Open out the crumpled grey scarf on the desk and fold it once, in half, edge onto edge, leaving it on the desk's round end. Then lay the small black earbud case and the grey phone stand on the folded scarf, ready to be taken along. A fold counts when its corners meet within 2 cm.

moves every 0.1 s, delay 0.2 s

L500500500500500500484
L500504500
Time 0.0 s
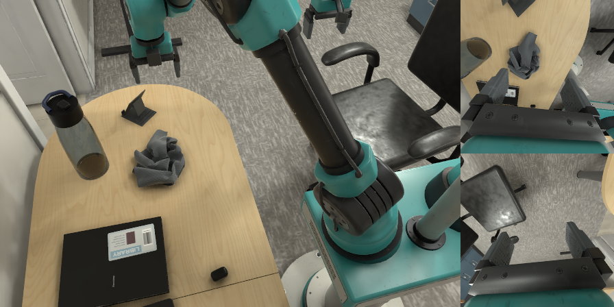C551 R568645476499600500403499477094 L454653439500600500597500523094

L499510501500499500472
L498520502500497500500
L496531503500496500474
L495540504500495500500
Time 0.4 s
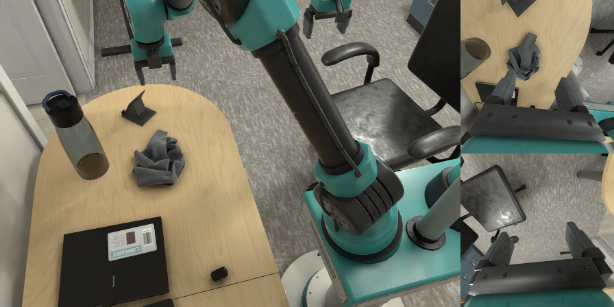C551 R568645476499600500403499477094 L453656439500600500597500525067

L494548505500494500476
L494551506500493500500
L494553505500493500500
L495549505500494501500
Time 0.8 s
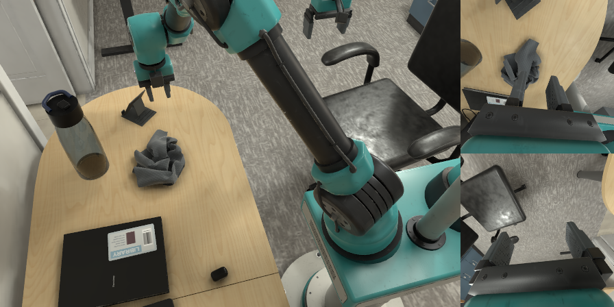C551 R568645476499600500403499477094 L451675441500600500595500532032

L495543504500495501500
L496532503500496500500
L497521503500497500500
L499511502
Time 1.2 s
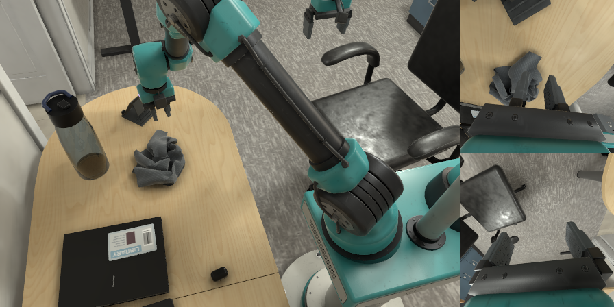C551 R568645476499600500403499477094 L449695443500600500591500541030

L500504500
hold
hold
L500502500
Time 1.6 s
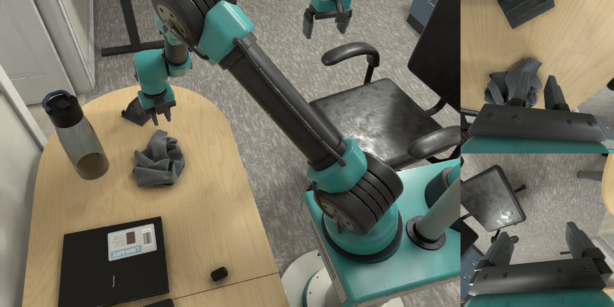C551 R568645476499600500403499477094 L449699443500600500591500542030

L501512501
L502523502
L502531502
L502532502
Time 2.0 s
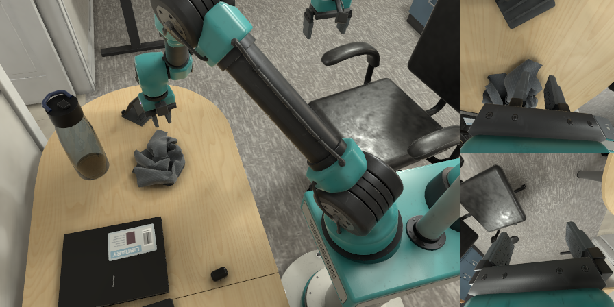C551 R568645476499600500403499477094 L449703444500600500591500542030

L501525502
L500514501501499500500
L500506500
hold
